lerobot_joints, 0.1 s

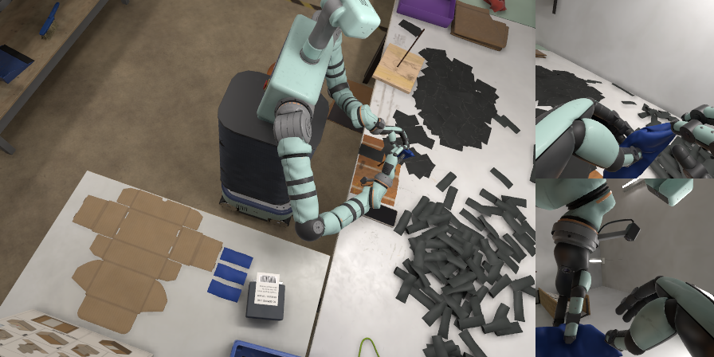R joints 40 62 -52 108 20 50 -12, 477 -97 980, 58 81 -12, -30 35 89, 22, tips 13 22 105, 18 57 105, 3 57 105. L joints 34 3 -48 117 -5 -102 154, 489 -53 935, 67 -62 -41, -68 -73 0, 10, tips 13 -28 105, 18 -50 105, 4 -50 105. Torso joints 204. Base. Camera 89 -830 1992, -4 42 -91, 95 29 10
{"right_j1.pos": 40.0, "right_j2.pos": 62.3, "right_j3.pos": -52.1, "right_j4.pos": 108.3, "right_j5.pos": 19.9, "right_j6.pos": 49.9, "right_j7.pos": -11.8, "right_grip.pos": 27, "right_thumb_x.pos": 12.6, "right_thumb_y.pos": 22.5, "right_thumb_z.pos": 104.5, "right_index_x.pos": 17.7, "right_index_y.pos": 56.7, "right_index_z.pos": 105.5, "right_middle_x.pos": 3.2, "right_middle_y.pos": 56.7, "right_middle_z.pos": 105.0, "left_j1.pos": 34.4, "left_j2.pos": 3.1, "left_j3.pos": -47.8, "left_j4.pos": 116.8, "left_j5.pos": -4.8, "left_j6.pos": -102.0, "left_j7.pos": 154.3, "left_grip.pos": 12, "left_thumb_x.pos": 12.8, "left_thumb_y.pos": -27.8, "left_thumb_z.pos": 104.5, "left_index_x.pos": 17.7, "left_index_y.pos": -50.5, "left_index_z.pos": 105.0, "left_middle_x.pos": 3.8, "left_middle_y.pos": -49.6, "left_middle_z.pos": 105.0, "t1.pos": 204.2, "forward.pos": 0.0, "left.pos": 0.0, "turn_left.pos": 0.0}

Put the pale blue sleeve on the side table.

{"right_j1.pos": 40.0, "right_j2.pos": 62.3, "right_j3.pos": -52.1, "right_j4.pos": 108.4, "right_j5.pos": 19.9, "right_j6.pos": 49.9, "right_j7.pos": -11.8, "right_grip.pos": 27, "right_thumb_x.pos": 12.7, "right_thumb_y.pos": 22.2, "right_thumb_z.pos": 104.6, "right_index_x.pos": 17.7, "right_index_y.pos": 56.7, "right_index_z.pos": 105.5, "right_middle_x.pos": 3.9, "right_middle_y.pos": 56.7, "right_middle_z.pos": 105.0, "left_j1.pos": 34.6, "left_j2.pos": 3.0, "left_j3.pos": -47.7, "left_j4.pos": 116.5, "left_j5.pos": -4.8, "left_j6.pos": -101.9, "left_j7.pos": 154.3, "left_grip.pos": 10, "left_thumb_x.pos": 12.9, "left_thumb_y.pos": -28.5, "left_thumb_z.pos": 104.3, "left_index_x.pos": 17.8, "left_index_y.pos": -50.2, "left_index_z.pos": 104.8, "left_middle_x.pos": 3.8, "left_middle_y.pos": -49.6, "left_middle_z.pos": 105.3, "t1.pos": 204.2, "forward.pos": 0.0, "left.pos": 0.0, "turn_left.pos": 0.0}
